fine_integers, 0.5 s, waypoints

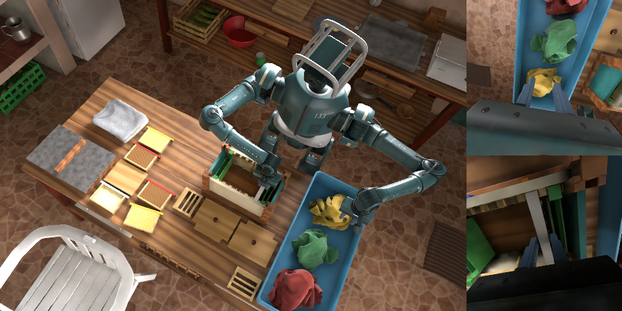R 374 -23 160, 0 0 -100, 0 100 0, 26. L 402 335 303, 0 0 -100, -1 -100 0, 36. Base. Camera 1019 79 1548, -45 -19 -88, -48 87 6
37377,-2317,16042,58,31376,67,2562,40176,33453,30287,-31389,190,72,3570,0,0,0

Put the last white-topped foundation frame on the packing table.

37377,-2317,15042,42,31420,51,2562,40136,33460,30299,-31390,190,73,3570,0,-17,-1
